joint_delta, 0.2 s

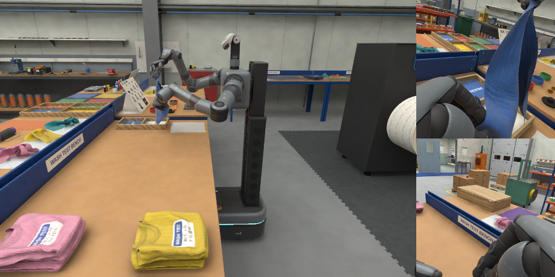R joints 58 36 -18 112 71 -82 47, 565 7 404, -11 54 -84, 88 44 17, 0, tips 12 45 123, 23 46 123, 6 55 127, -13 48 121. L joints 25 67 -20 120 106 -51 29, 514 103 225, -32 -71 -63, -90 44 -4, 0, tips 15 -45 121, 24 -55 125, 6 -55 124, -13 -50 121. Torso joints 649. Base. Camera 299 1761 606, -4 -94 -35, -100 4 1

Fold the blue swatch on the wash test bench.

R517513498454520489427500t510531484i498483491m500483491r500500500 L524537464560379557638500t505475487i498518492m500509496r500500500 B500500500
